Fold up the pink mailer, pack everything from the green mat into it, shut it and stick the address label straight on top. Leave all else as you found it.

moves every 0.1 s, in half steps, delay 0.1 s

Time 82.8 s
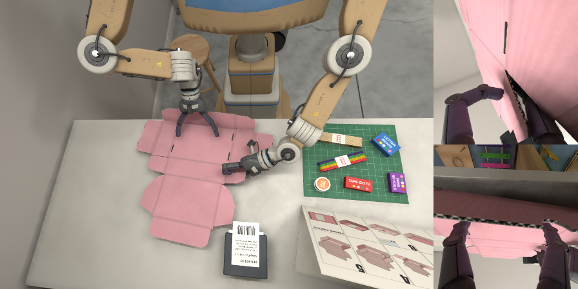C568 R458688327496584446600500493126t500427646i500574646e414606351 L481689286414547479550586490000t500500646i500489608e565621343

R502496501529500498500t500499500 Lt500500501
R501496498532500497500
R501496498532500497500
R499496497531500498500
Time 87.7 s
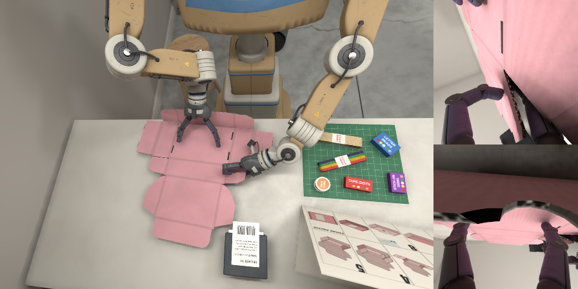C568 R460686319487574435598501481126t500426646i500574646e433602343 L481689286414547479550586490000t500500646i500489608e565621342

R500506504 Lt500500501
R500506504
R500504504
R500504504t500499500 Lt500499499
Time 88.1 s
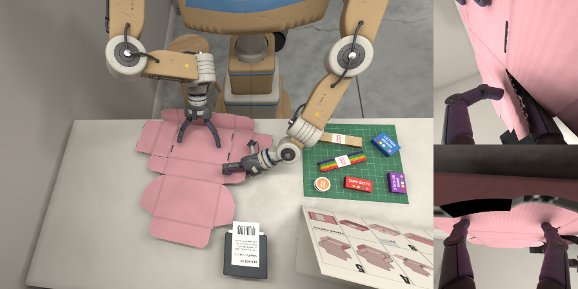C568 R460688318486574435598501481126t500426646i500574646e433603344 L481689286414547479550586490000t500501647i500489608e565621342

R502506505
R502508505500500500500
R502508505t500500499i500500501 L503496503t500498498
R502510505 Lt500497498
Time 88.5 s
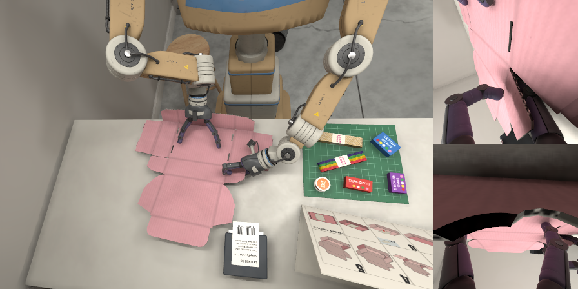C568 R460688318487574434598501481126t500425646i500574646e432604344 L481689286414547479550586490000t500502647i500489608e565621342

R503510503
R503510503
R501510503 Lt500496497
R500512504t500502501i500501499
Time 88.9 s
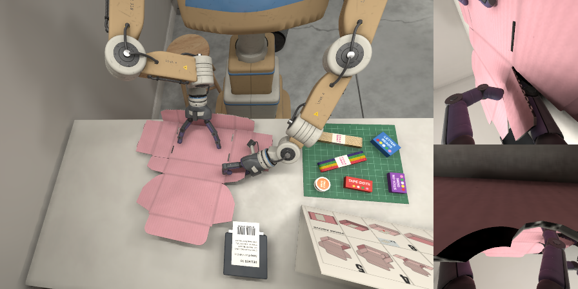C568 R460689318487574434598500482126t500424645i500573647e432603344 L481689286414547479550586490000t500502647i500489608e565621342

R500512504
Lt500495497
Rt500503502
hold
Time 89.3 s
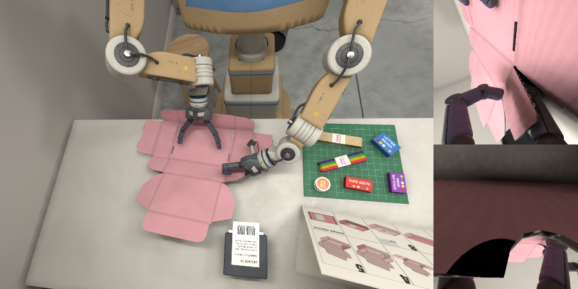C568 R460690318487574434598500481126t500424645i500574647e432604344 L481689286414547479550586490000t500501647i500489608e564621343

Lt500495497
Rt500503501
hold
Rt500504501 Lt500494496
hold
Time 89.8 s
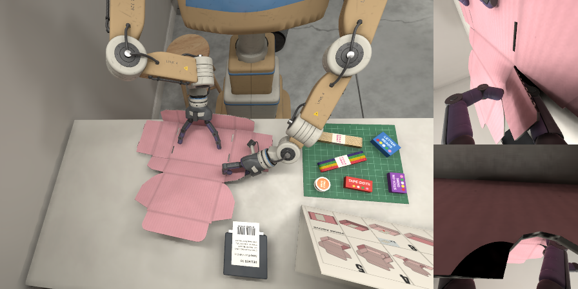C568 R460690318487574434598501481126t500424646i500574646e432604344 L481689286414547479550586490000t500501647i500489608e564621343

hold
Rt500504502
R502510505
R502514505
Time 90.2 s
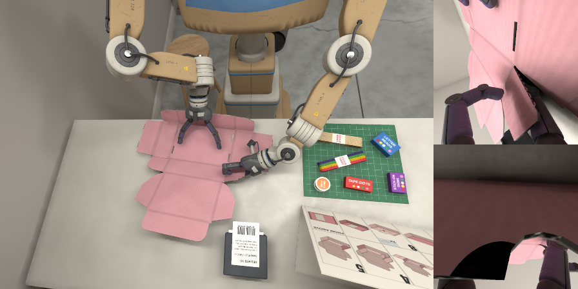C568 R460690318487574434598501481126t500425646i500575646e432604344 L481689286414547479550586490000t500500646i500489608e564621343

Ri500499501
R501512507t500505502
R501512507
R501514507
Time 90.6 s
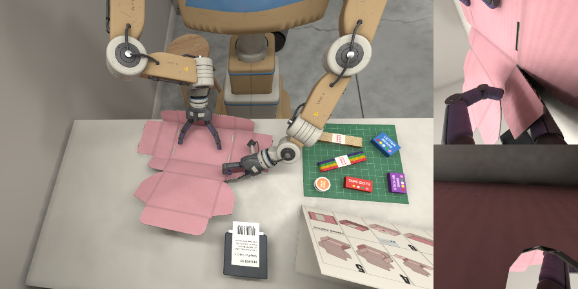C568 R460690318487574434598501481126t500425646i500574647e432604344 L481689286414547479550586490000t500500646i500489608e564621343

Lt500494496
R501516507
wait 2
Rt500506502i500499500
hold
Lt500493497
hold
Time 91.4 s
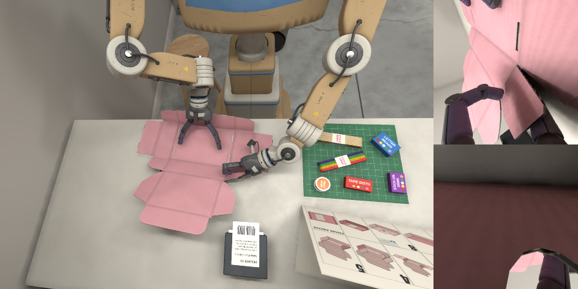C568 R460690318487573433598501481126t500425646i500575646e432604344 L482689286414547479550586490000t500500646i500489608e564621343

Ri500498501
Rt500507502 L501494503498502499500
L499492502494506499500t500493496
L498488504488512497500
Rt500507503 L499486506484516497500
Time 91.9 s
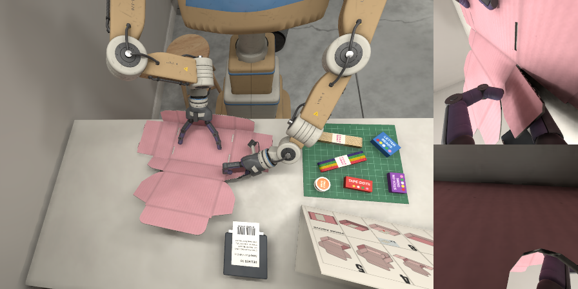C568 R460690318487573433598501481126t500424645i500575646e432604344 L482689286414547480550586487000t500501647i500489608e564621343

Rt500508503 L499486506480518496500
L499486508479518498500t500491495
Rt500508503 L499486508479516498500
Ri500497502 L499486506477516497500t500490494
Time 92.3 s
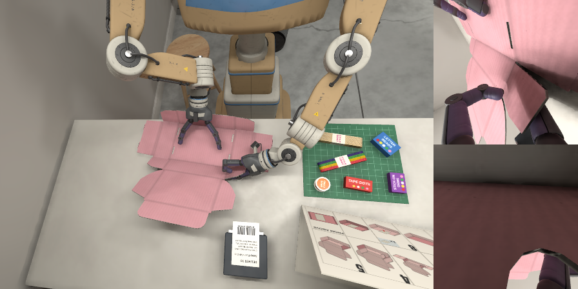C568 R460690318487573433598501481126t500425645i500575646e432604344 L482687287413547484550581469000t500502647i500489608e564620342

L499488506477518497500
Rt500509504 L499486508477518497500t500489494
L498486510477518497500t500489494
L498486510477518497500t500489494
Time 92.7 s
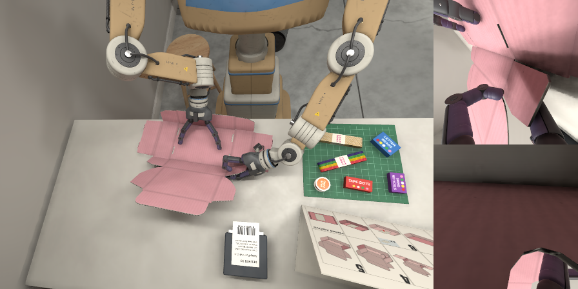C568 R460690318487573433598501481126t500425646i500574647e432604344 L482686288413547487547573451000t500502647i500489608e565619341

L498488510477518499500
Ri500497501 L500488511478518499500t500489494
Rt500509503 L500488511479518498500t500489494
L500488509479518498500t500489494
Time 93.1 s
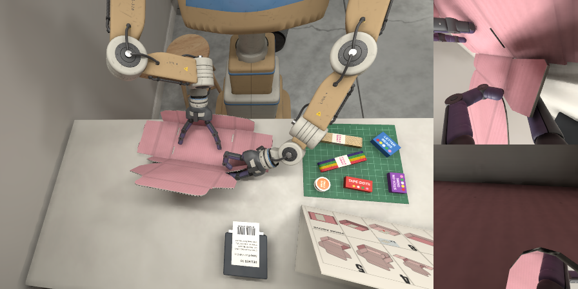C568 R460690318487573433598501481126t500425646i500574647e432604344 L482685290412547490541564435000t500501646i500489608e566618340

L502490510478518499500
L502492512478518499500e497496501
Ri500496501 L502492512477518499500
L502490512477518499500
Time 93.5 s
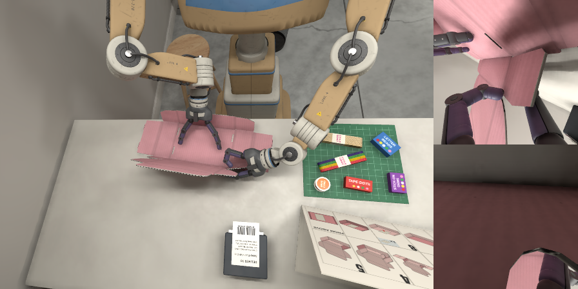C568 R460690318486573433598501481126t500425646i500575646e432604344 L482684291412547494533552421000t500499646i500489608e567617339

L502492512481514498500
L500492509486512498500
L501494507491508500500
Rt500509503 Lt500490495
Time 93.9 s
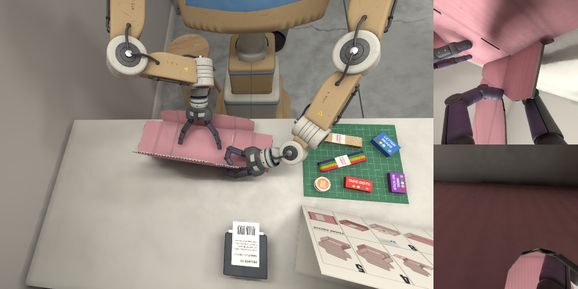C568 R460690318486573433598501481126t500425646i500575646e432604344 L482683292412547496526541413000t500500646i500489608e568615338

Ri500495502
hold
Ri500495503 Lt500491495
L501496507496504498500i500501500
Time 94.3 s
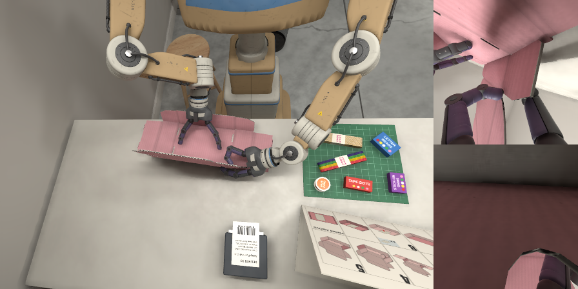C568 R460690318486573433598501481126t500425646i500575646e432604344 L482683292412547496525540412000t500499646i500488608e567615338

L501496507492506499500
L501496507485510500500
Ri500495502 L500498509478514499500
L502498512474516500500
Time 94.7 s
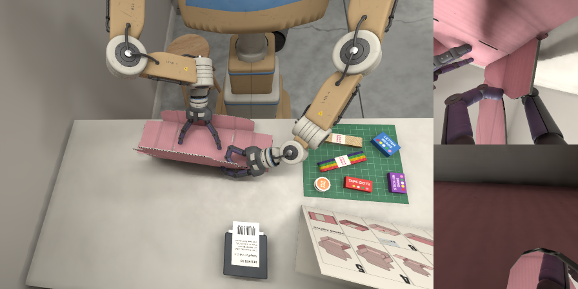C568 R460690318487573433598501481126t500425646i500574647e432604344 L482683292412547496521533408000t500499646i500489608e568615338

L502498512472518499500t500492495
L502498510472518499500i500501500
Ri500494502 L502498510472518499500
L503500512472518499500
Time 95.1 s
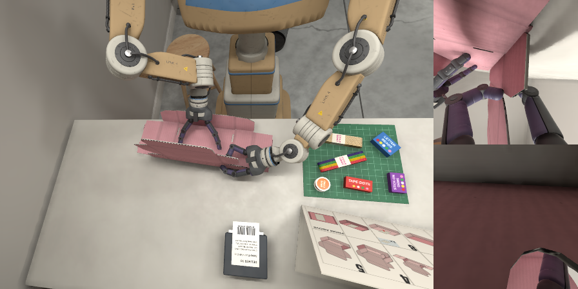C568 R460690318487573433598501481126t500425646i500574647e432604344 L482682293412547497510514401000t500499646i500489608e568615338

L503500512472516499500
Ri500494502 L503500512470516498500
Rt500509503 L505500513470516498500
L505502513472516499500
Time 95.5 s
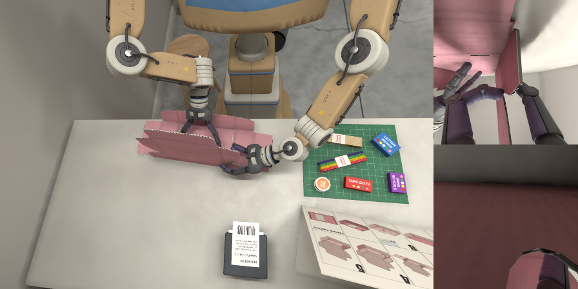C568 R460690318487573433598501481126t500425646i500574647e432604344 L483682295412547498499493400000t500500646i500489608e569614337

Ri500494502 L506502511472514499500
L505502513470514498500e518496495
L507502514470514498500
L507502514475512498500
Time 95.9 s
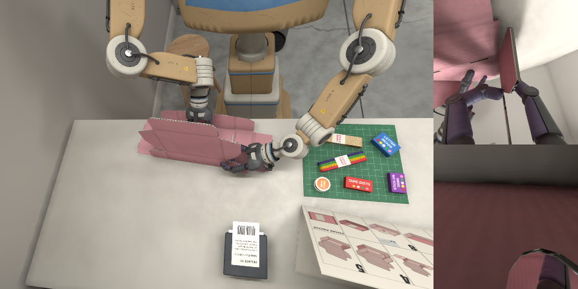C568 R460690318487573433598501481126t500425646i500575646e432604344 L483682296412547496489472405000t500500646i500489609e571612336

Ri500493502 L506502511479508498500i500501499e517498496
L505502509487504499500
L504502506495502498500
Ri500493503
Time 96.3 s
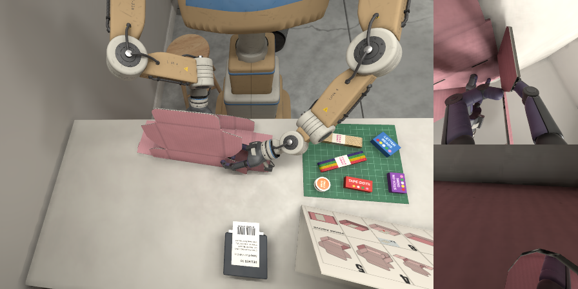C568 R460690318487573433598501481126t500424646i500575646e432604344 L483682297412546495485460410000t500500646i500489609e575612335

Rt500510503
Lt500492496
L504502506498502499500
L505502509492504499500i500502499
Rt500510504i500492504 L506504511485506500500
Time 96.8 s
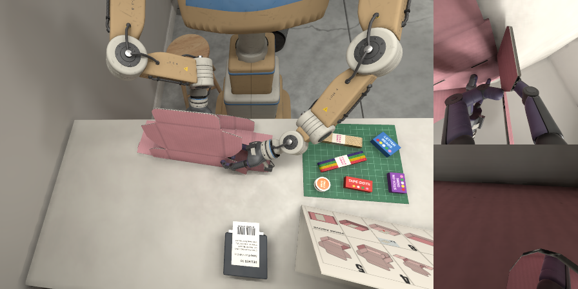C568 R460690318487573433598501481126t500425645i500575646e432604344 L483682297412547495484459410000t500500646i500489608e575612335

L507506514478508499500
L507508518477508499500e515508505
Ri500492503 L507508518474508500500i500501499
Rt500510504 L507508518474508500500t500491495
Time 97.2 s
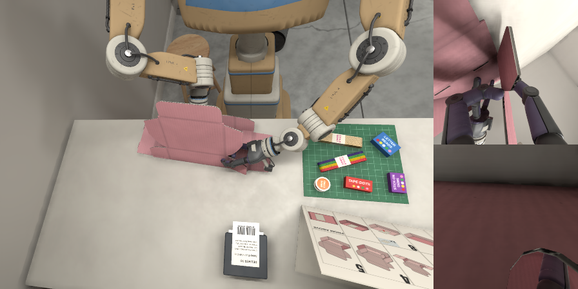C568 R460690318487573433598501481126t500425646i500574647e432604344 L484683299411546492480447417000t500500647i500489608e577612335

L507510518474506500500
L506510516478504499500
R499516506i500492502 L507508514483504499500
Rt500510503 L507506509489504500500t500491494
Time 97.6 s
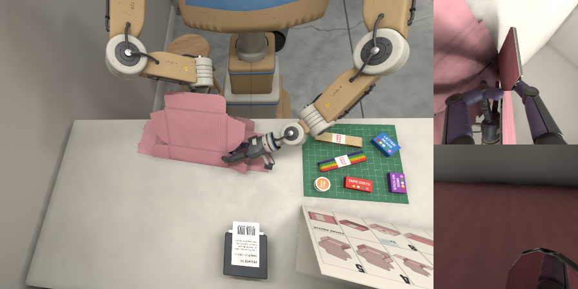C568 R460690318487573433598501481126t500425646i500574647e432604344 L484684301411543488478433429000t500501647i500489608e579613336

Lt500490494
hold
Ri500491503
hold
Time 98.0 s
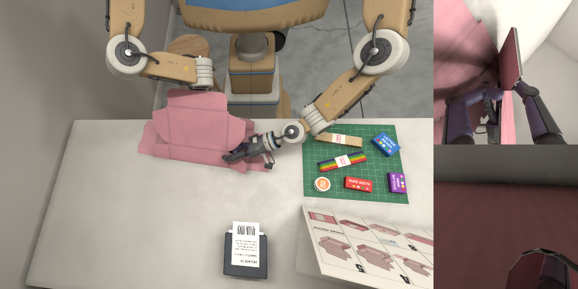C568 R460690318486573434598501481126t500425646i500575646e432604344 L484684302410542487477429433000t500501647i500489608e579614336

L504502502505498498500
L504500500512496498500
Ri500490504 L502498495520496498500t500489494
L500496489529494498500
L499496487534492497500i500501500
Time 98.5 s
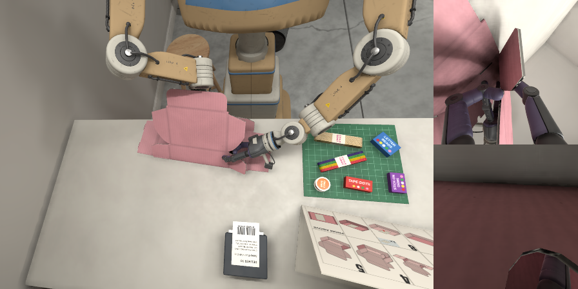C568 R460690318486573433598501481126t500425646i500575646e432604344 L484684301410543488478434428000t500500646i500489608e579613336

L499498487534490497500
L500500489534490497500t500492495
Ri500489504 L500500489534488497500
L502500490536488498500t500493496i500500501
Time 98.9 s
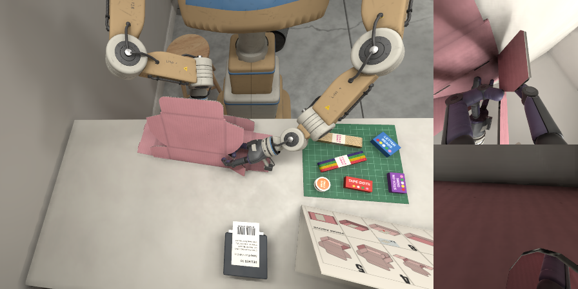C568 R460690318487573433598501481126t500425646i500575646e432604344 L484683299411545493483453414000t500498645i500489607e577613336

L502500490535488500500t500494496i500500502
L500502489535486500500t500494497
L500502489533486499500t500495497
L500504491533486499500
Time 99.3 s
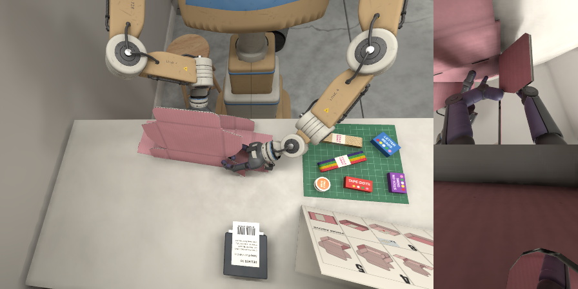C568 R460690318487573433598501481126t500425646i500575646e432604344 L483682296412546496491475404000t500497645i500489608e574614336

Ri500489504 L500506491530486500500t500497498
L500506491532484501500
L502504490533484499500t500498499
L502504490531484498500i500500501
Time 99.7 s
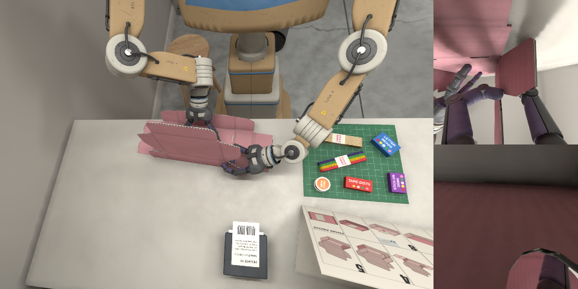C568 R460690318487573433598501481126t500425646i500575646e432604344 L483683294412547497501497400000t500497644i500489608e569615338

Ri500488504 L504506486529484498500t500499500e462506512
L509506489525486498500
L515504491519490497500t500499500
L520502494t500499500e487500505
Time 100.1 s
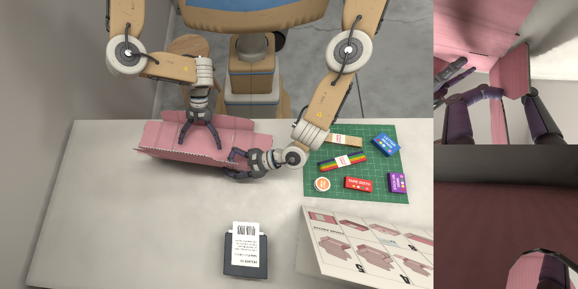C568 R460690318487573433598501481126t500425646i500574646e432604344 L484684291412548498512517402000t500498645i500489609e563617340

L524502495503498497500t500501500i500500499e493498501
L525502498
L527500499
L529500499497502497500e532494488
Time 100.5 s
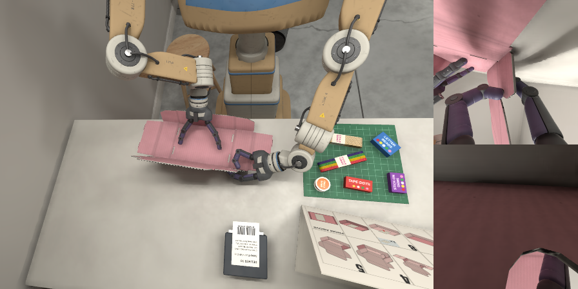C568 R460690318487573433598501481126t500425646i500574646e432604344 L488685290413549498515522404000t500499646i500489608e562616340

L530498502494504493500
L528496506492506492500
L528494506491506492500
L524494506491506492500t500499500
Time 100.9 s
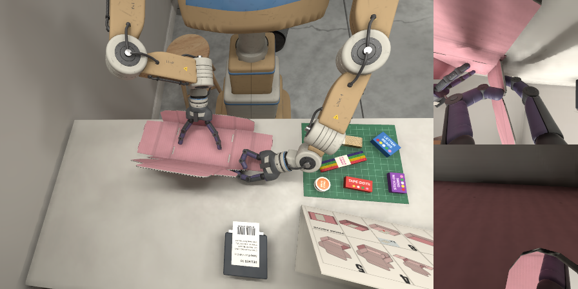C568 R460690318487573433598501481126t500424646i500574646e432604344 L494686290415552498514518403000t500500646i500489608e571615337

Rt500511504 L518494508492506494500t500499500
Ri500487504 L510498507
L503498503498502499500
L499498502t500499500
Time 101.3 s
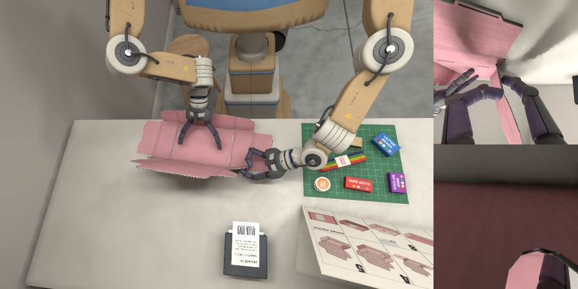C568 R460690318487573433598501481126t500424646i500574647e432604344 L498685290417556498511512401000t500500646i500489608e579613336

Lt500500501
Lt500501500
L498496504t500500499
L498494510498502499500
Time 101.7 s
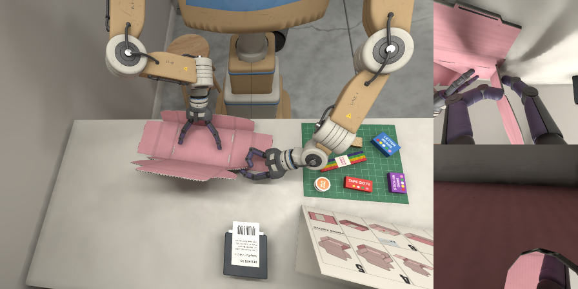C568 R460690318487573433598501481126t500424646i500574646e432604344 L498685290417556498510512401000t500500647i500489608e579613335

L498494514495504498500
L498494519493506497500
L498494521493506497500
L499494523493506495500
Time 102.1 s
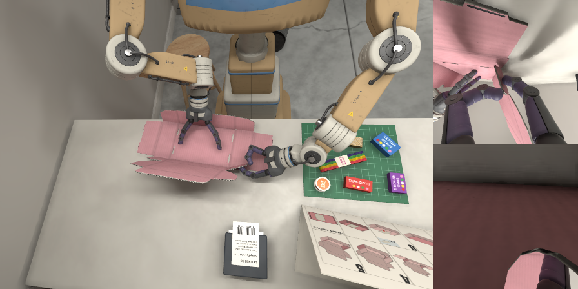C568 R460690318487573433598501481126t500424646i500574646e432604344 L498685293418557498508509401000t500501646i500489608e582613335

Rt500512504 L496494524493504495500t500498500
L495494526493504495500e523506503
Ri500487505 L491492526495502496500
L490492524495500496500t500498499
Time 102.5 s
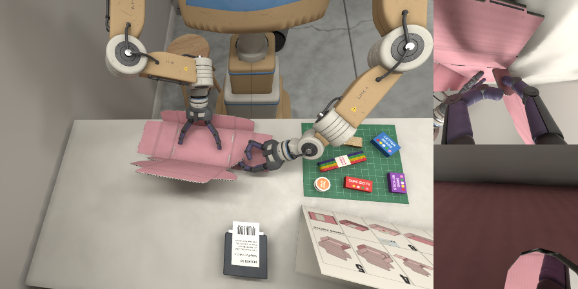C568 R460690318487573433598501481126t500424646i500574646e432604344 L498684297419559498505504400000t500501647i500489608e587613335

L486492522497498497500
L485492520497498497500t500498498
L482490516498496495500
L480488511500496496500t500498499
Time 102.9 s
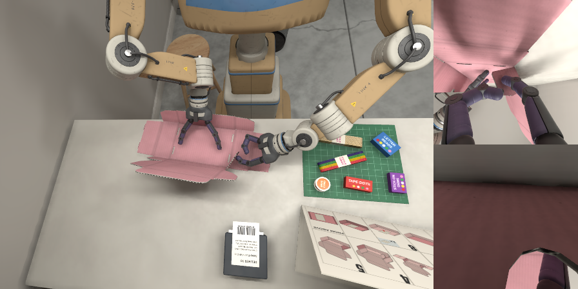C568 R460690318487573433598501481126t500424646i500574647e432604344 L496683301421561495506501400000t500500646i500489608e590613336

L479488508500494496500
Ri500487504 L478488506500494496500
L478490506499494497500
L475492502501492498500
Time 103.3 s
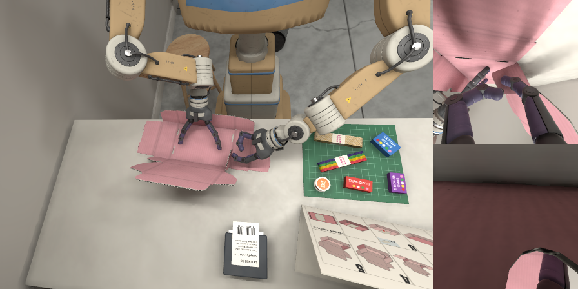C568 R460690318487573433598501481126t500424646i500574647e432604344 L492681303424564492510500401000t500499645i500489608e588613335

Ri500487503 L475494502500492500500t500501500
L476496500500492500500
L478498499500492500500t500501501
Ri500487504 L477498499500494500500
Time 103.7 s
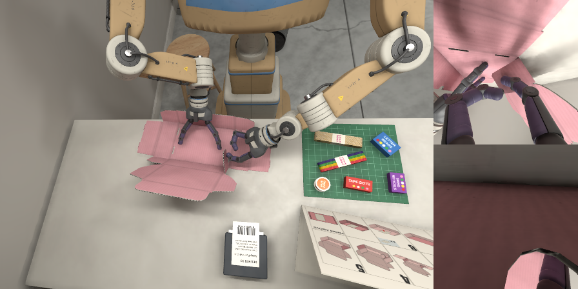C568 R460690318487573433598501481126t500424646i500574646e432604344 L487680303424564488516500401000t500499645i500489608e586614335

L477500497500494500500t500501501
L476500494500494500500
Ri500487505 L476500494500494500500
L476500494500494500500
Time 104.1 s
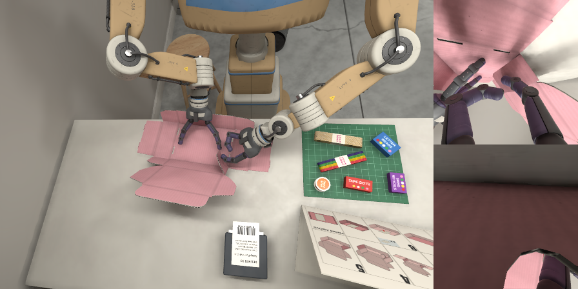C568 R460690318487573433598501481126t500424646i500574646e432604344 L483680302425564485520501402000t500500646i500489608e581615336

Rt500512504 L477502497
L484502497498496499500
L492502499t500501500
hold
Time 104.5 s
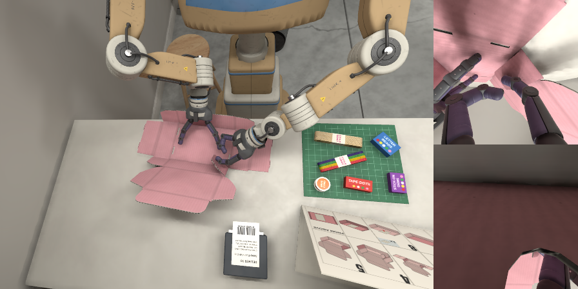C568 R460690318487573433598501481126t500425646i500574647e432604344 L478681301425564483523500403000t500500646i500489608e577615336

hold
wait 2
L497498501
Ri500486504 L498498499
hold
